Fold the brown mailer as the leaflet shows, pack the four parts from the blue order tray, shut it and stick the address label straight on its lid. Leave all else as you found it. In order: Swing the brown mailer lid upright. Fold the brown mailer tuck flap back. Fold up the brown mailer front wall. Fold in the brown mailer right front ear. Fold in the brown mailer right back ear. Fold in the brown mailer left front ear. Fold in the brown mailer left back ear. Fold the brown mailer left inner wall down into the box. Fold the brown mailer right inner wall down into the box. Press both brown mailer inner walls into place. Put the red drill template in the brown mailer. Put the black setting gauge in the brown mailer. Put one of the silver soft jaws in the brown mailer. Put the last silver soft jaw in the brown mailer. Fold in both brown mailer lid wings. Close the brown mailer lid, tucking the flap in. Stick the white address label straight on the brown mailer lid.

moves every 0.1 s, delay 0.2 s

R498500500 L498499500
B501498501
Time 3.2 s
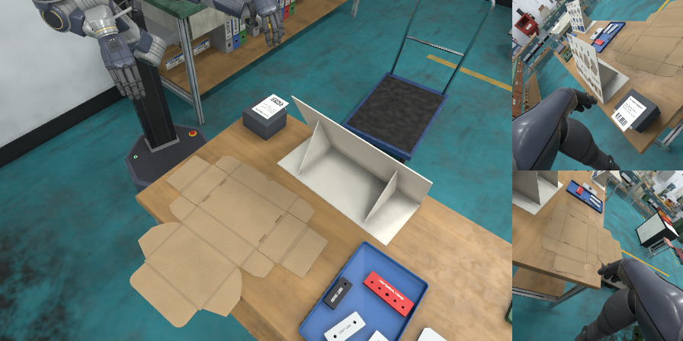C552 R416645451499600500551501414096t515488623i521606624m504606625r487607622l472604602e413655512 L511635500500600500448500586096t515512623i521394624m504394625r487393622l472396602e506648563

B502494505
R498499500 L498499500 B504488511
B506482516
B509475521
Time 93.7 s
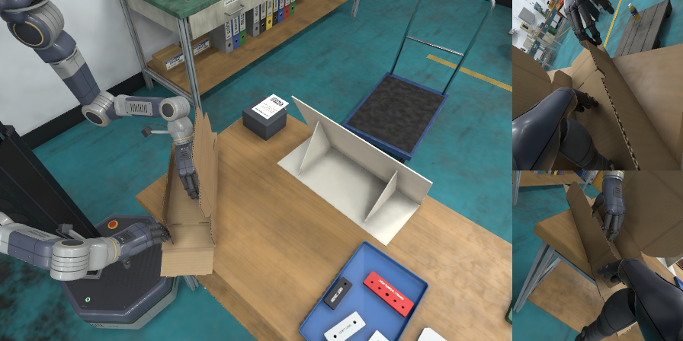C552 R430701346506599508559490580096t515488623i522606624m504607625r488606622l472603603e352676350 L456705404518598499489503599096t516511622i521400626m504394625r487393622l472396602e379675458

R516499504500487501500
R515499504499487500500
R514499504499487500500m499502500
R513499504499487500500r500499500e523495496
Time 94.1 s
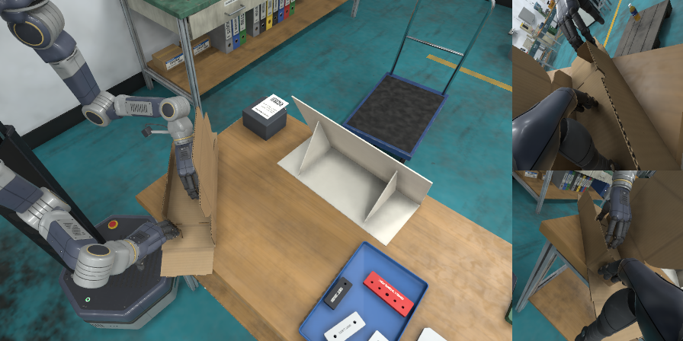C552 R437701347505599510542489590096t515488623i522606624m505605625r487607621l472604602e375674364 L456705404518598499489503599096t516511622i521400626m504394625r487393622l472396602e379675458

R513499504499487500500e513499483
R512500505500487500500e508501477
R511501506500487500500m500503499e507501477
R511500507500487500500e508499478
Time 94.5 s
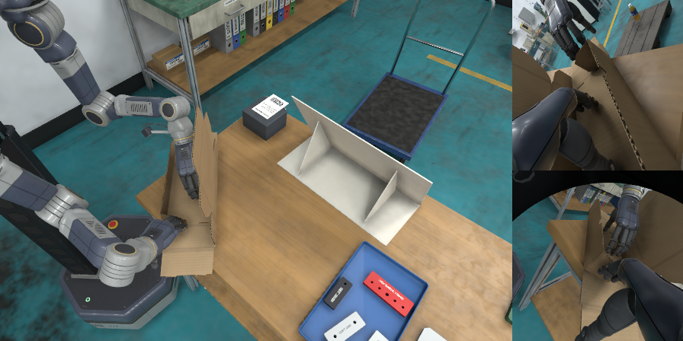C552 R443700349502600510522490597096t515488623i522606624m504605626r487607621l472604602e383673358 L456705404518598499489503599096t516511622i521400626m504394625r487393622l472396602e379675458

R511500508500487500500e510497480
R510500509500487500500e511496483 Li502505501
R509500511500487500500e512496486
R509500512500487499500i499500500e512495488
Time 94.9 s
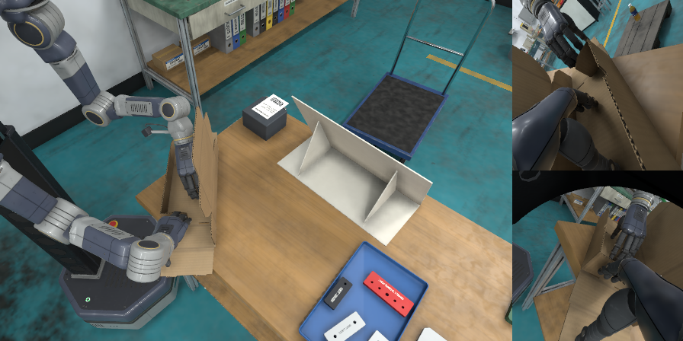C552 R448701352500599510502490599096t515488623i522606624m504607625r487606621l472604602e387672349 L456705404518598499489503599096t516511622i521400626m504394625r487393622l472396602e379675458

R508499511500488499500
R505499507500493500500m500499501
Li501506501
R499500501
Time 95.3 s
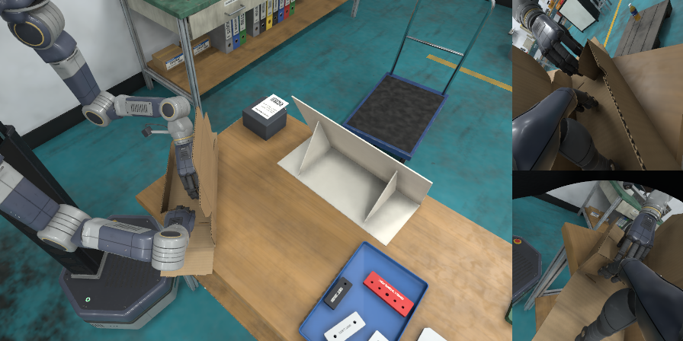C552 R452701356499599510484490598096t515488623i521605624m504607625r487606621l472604602e392670346 L456705404518598499489503599096t516511622i521400626m504394625r487393622l472396602e379675458

Li501507502
Ri501502499
Li501509502
Ri501503499 Li501508502
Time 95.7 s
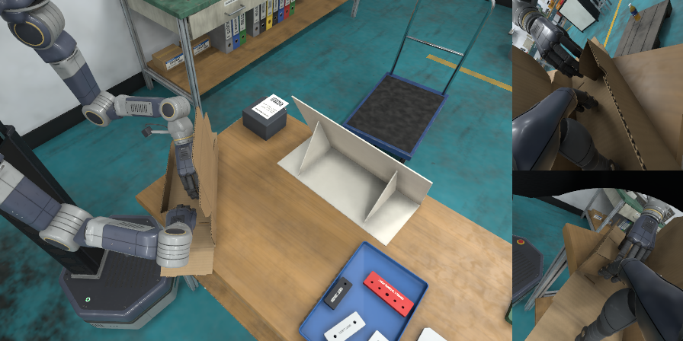C552 R452701356498599510483490598096t515488623i520605625m504607626r487606621l472604602e392670346 L456705404518598499489503599096t516511622i521400626m504394625r487393622l472396602e379675458

Ri500503499m500500499
hold
Li501507501
hold
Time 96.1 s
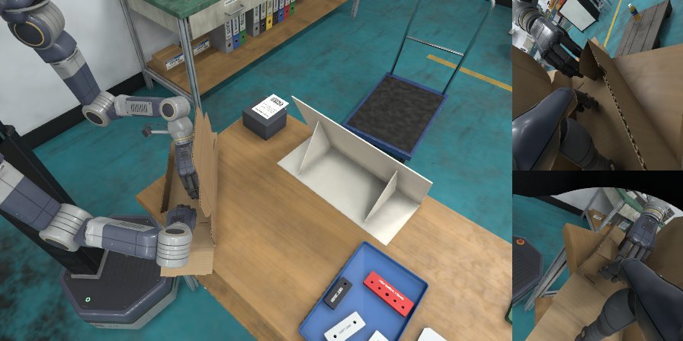C552 R452701356498599510483490598096t515488623i521604625m504606625r487606621l472604602e392670346 L456705404518598499489503599096t516511622i521400626m504394625r487393622l472396602e379675458

Ri500503499 Li501506501
hold
Li501507502
hold
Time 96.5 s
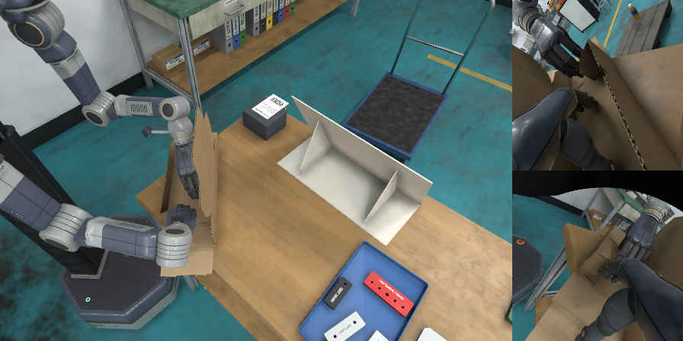C552 R452701356498599510483490598096t515488623i521605625m504606625r487606621l472604602e392670346 L456705404518598499489503599096t516511622i521400626m504394625r487393622l472396602e379675458

Ri500503499
hold
hold
hold
Li501506501
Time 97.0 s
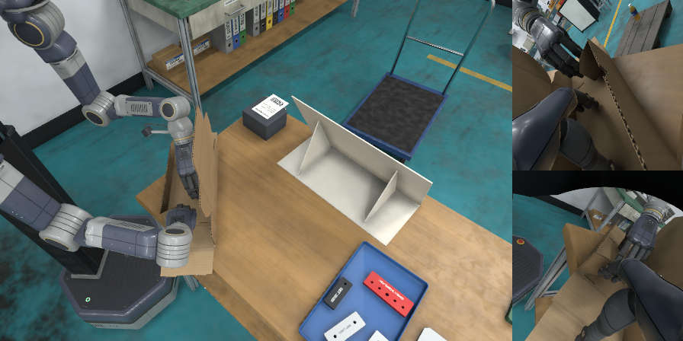C552 R452701356498599510483490598096t515488623i521605624m504606625r487606621l472604602e392670346 L456705404518598499489503599096t516511622i521400626m504394625r487393622l472396602e379675458

Ri501503499
Li500505501
hold
hold
Ri500502499 Li501506501
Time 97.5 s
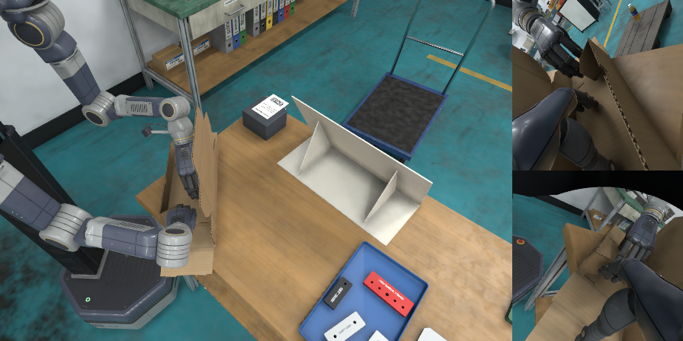C552 R452701356498599510483490598096t515488623i522606624m504606625r487606621l472604602e392670346 L456705404518598499489503599096t516511622i521400626m504394625r487393622l472396602e379675458

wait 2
Li501508502
hold
Li501509502
Ri499501499
hold
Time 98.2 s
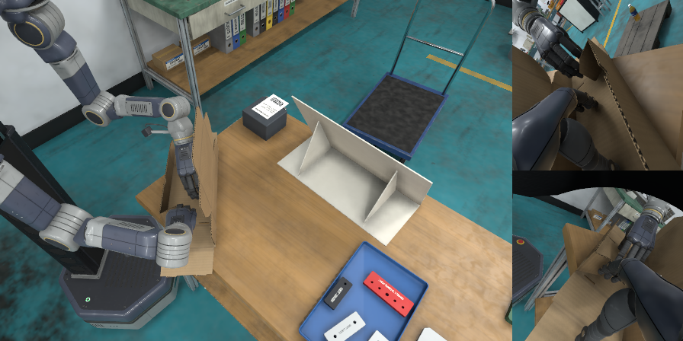C552 R452701356498599510483490598096t515488623i521607624m504606625r487606621l472604602e392670346 L456705404518598499489503599096t516511622i520400626m504394625r487393622l472396602e379675458

hold
Ri500498501
Ri500495502
Ri500493502
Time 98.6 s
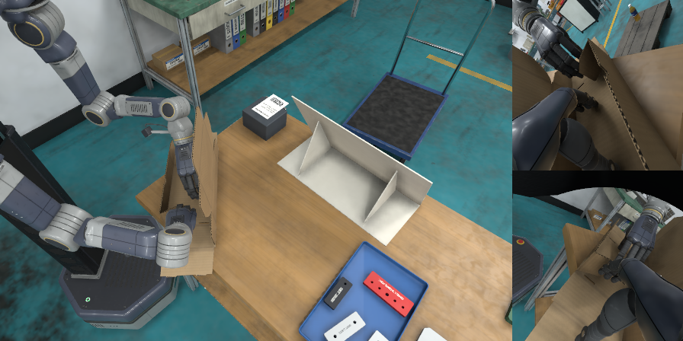C552 R452701356498599510483490598096t515488623i521606623m504606625r487606621l472604602e392670346 L456705404518598499489503599096t516512622i520400626m504394625r487393622l472396602e379675458

Ri500499501
Ri500503499
Ri501505499 Li502509502
hold
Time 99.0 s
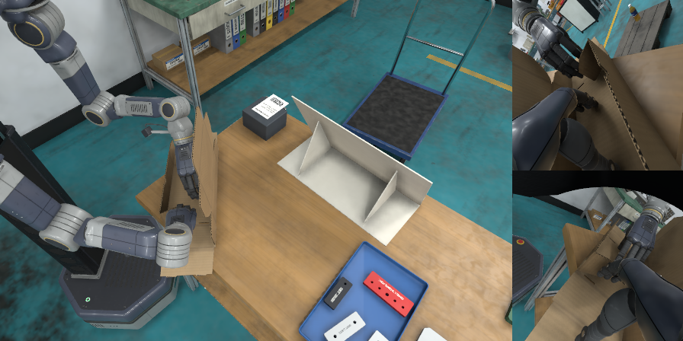C552 R452701356498599510483490598096t515488623i521604625m504606625r487606621l472604602e392670346 L456705404518598499489503599096t516512622i520400626m504394625r487393622l472396602e379675458

R500499499m500501501e500500496
R499498491500503500500
R499497482500506500500e497500489
R501497477500507500500i500501500m500499500
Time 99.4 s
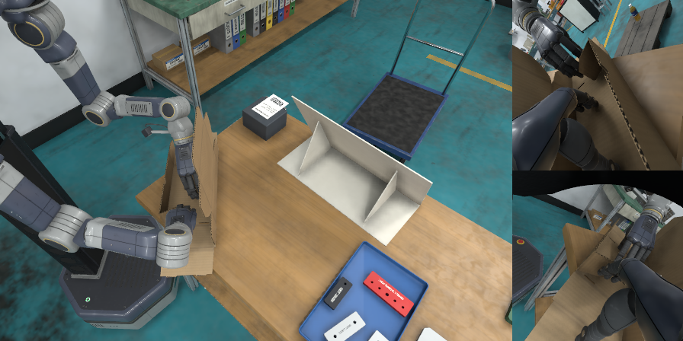C552 R452700355499599510485490598096t515488623i521605624m504607626r487606621l472604602e391670344 L456705404518598499489503599096t516512622i521400626m504394625r487393622l472396602e379675458

R504497475500507499500
R510498474499507500500
R515499473499507500500
R519498472500506500500
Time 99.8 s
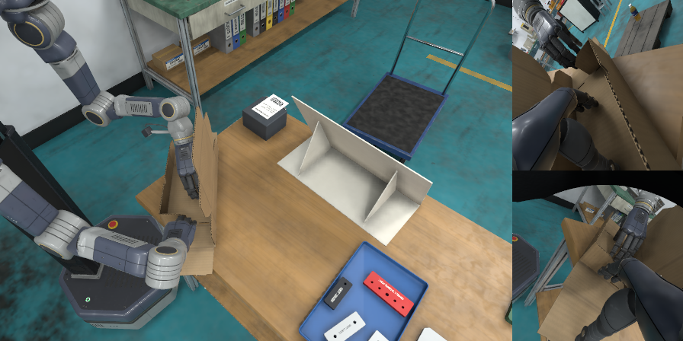C552 R454699343500599510496490599096t515488623i521605625m504606626r487606621l472604602e392669340 L456705404518598499489503599096t516512622i521400626m504394625r487393622l472396602e379675458

R521499470500505500500
R522499474500505500500 Li501508502
R522500482500505500500
R527501491500504499500
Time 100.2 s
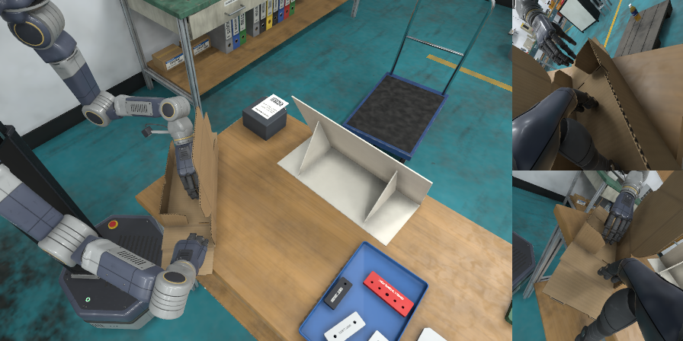C552 R463699331500599511504489599096t515488623i521605625m504606626r487606621l472604602e401663333 L456705404518598499489503599096t516512622i521400626m504394625r487393622l472396602e379675458

R533501500501503499500
R533501508502502499500
R528501513501502499500 Li501507501
R514501523 Li501506501
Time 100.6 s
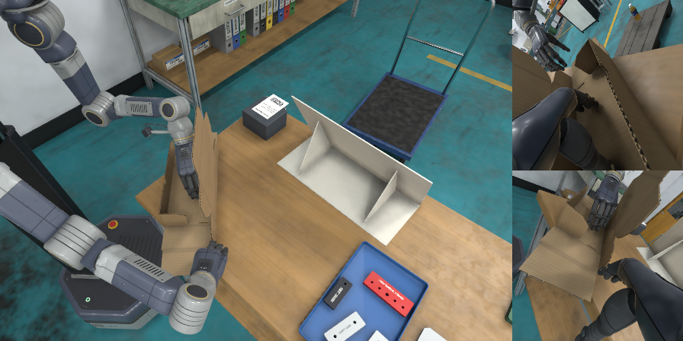C552 R477700329501599513509487599096t515488623i521605625m504606626r487606621l472604602e410654329 L456705404518598499489503599096t516512622i521401626m504394625r487393622l472396602e379675458

R501501532
R497501524
R498500509501500500500
hold
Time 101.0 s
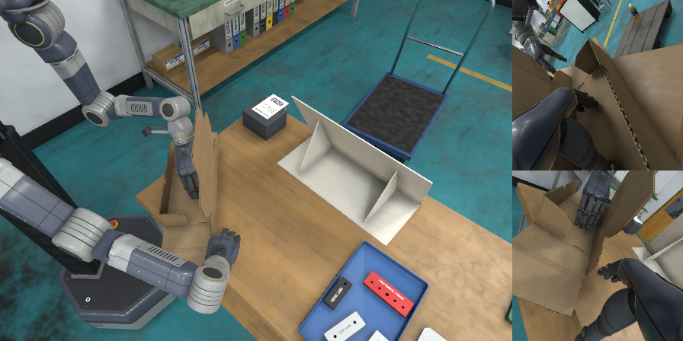C552 R480701340502599512510488599096t515488623i521605625m504606626r487606621l472604602e411655334 L456705404518598499489503599096t516511622i521400626m504394625r487393622l472396602e379675458

hold
hold
Li501507502
Li501508502
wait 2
Li501507501
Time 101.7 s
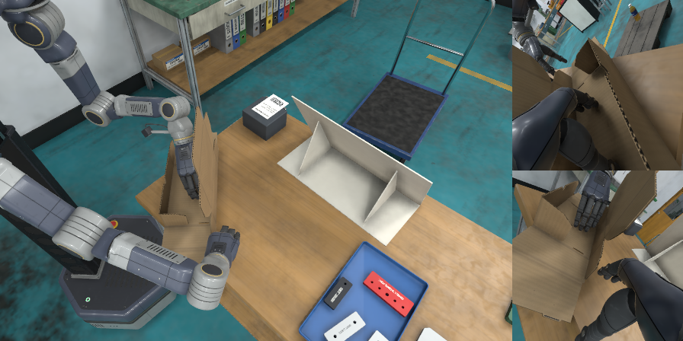C552 R480701340502599514510486599096t515488623i521605625m504606626r487606621l472604602e411655334 L456705404518598499489503599096t516511622i521400626m504394625r487393622l472396602e379675458

hold
Li501506501
hold
Li501508502
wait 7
R492499498500502500500
R484499496500504500500
R481499496499505499500
R481499498499506500500
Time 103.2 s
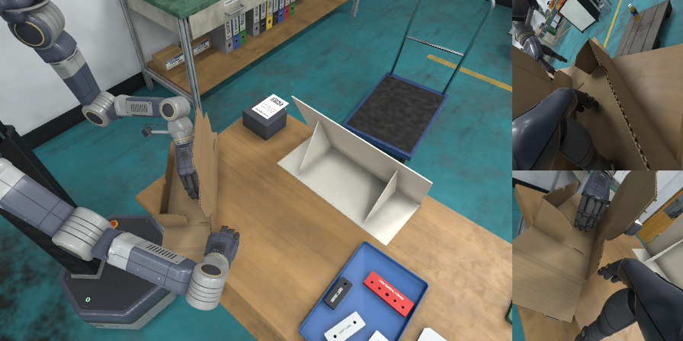C552 R478700339502599513512486598096t515488623i521605625m504606626r487606621l472604602e407658335 L456705404518598499489503599096t516511622i521400626m504394625r487393622l472396602e379675458

R481500502499507501500
R482500505499508500500
R481500507499509500500
R480500509499509501500i503503499
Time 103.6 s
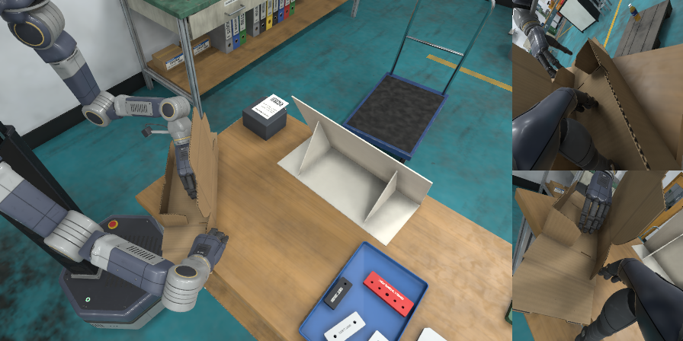C552 R470700339504599511522488597096t515488623i519604625m504606626r487606621l472604602e398666338 L456705404518598499489503599096t516511622i521400626m504394625r487393622l472396602e379675458

R480500511499509501500i503505499
R481500513500509501500i504506498 Li499507501
R483501516500508502500i505507498 Li497506501
R486502518499506502500i507507498 Li497505501
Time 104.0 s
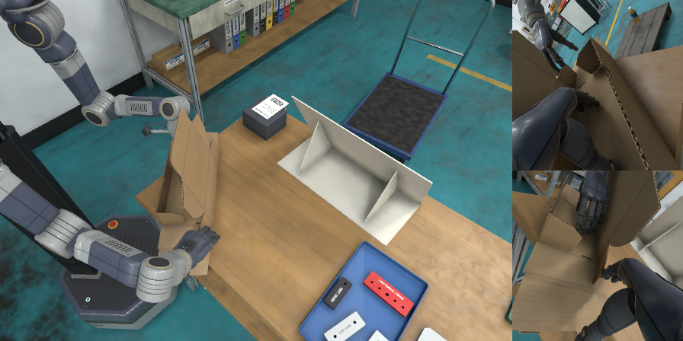C552 R463699341506599509539489592096t515488623i516602625m504606626r487606621l472604602e387671344 L455705404518598497490505599096t516511622i523402626m504394625r487393622l472396602e378675458

R486502521499504502500 Li496505501
R486503523499502502500i509504499 Li496504501
R487503522499501501500i510503500 Li496504500
R488503523499499501500i511503500 Li497503500
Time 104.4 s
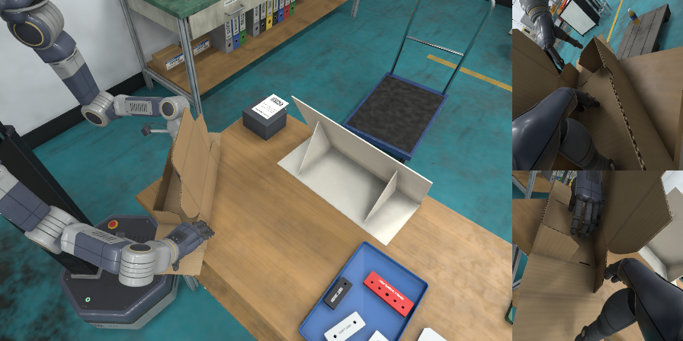C552 R458699347506599508551490585096t515488623i515606623m503607626r487606621l472604602e379674348 L455705404518598497491505599096t516511622i522403627m504394625r487393622l473396602e378675458

R492503524i511503500 Li498502500l498500500
R494503525i512502500 Li498503501l497499500
R495503520i512503500 Li499499500l496498499
R496503514498495501500i513504499 Li500496499
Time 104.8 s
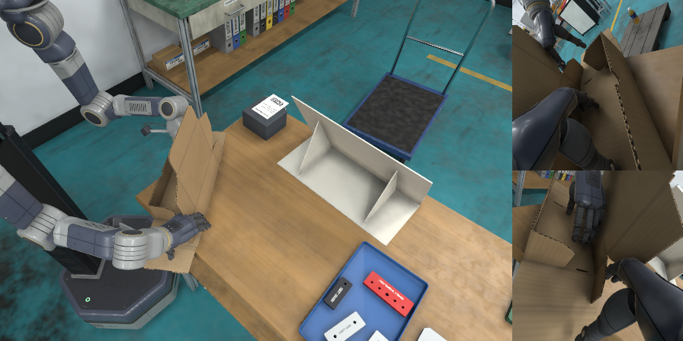C552 R456699354506599508555490583096t515488623i516605624m503606626r487606621l472604602e374675350 L455705405519598497491505599095t516511622i519407627m504394625r487393622l474397603e378675458

Ri513504499 Li501493499l495497498
Ri514504499 Ll494496498
Li502492499
Ri513504499 Li502494498l493496498
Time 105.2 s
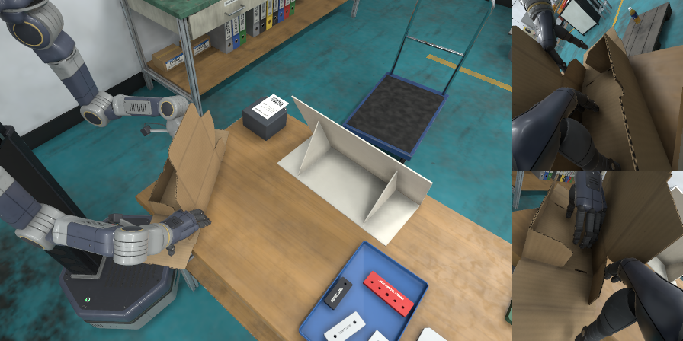C552 R456699355507599509555489583096t515488623i518605624m504606626r487606621l472604602e374675350 L455705405519598497490505599094t517510623i518408628m504394625r487393622l475398603e378675458

Ri513504498 Lt503497500i503493498l492495497
R496503510 Li503492497l491495497
Li504490497l490495497
Li505488496
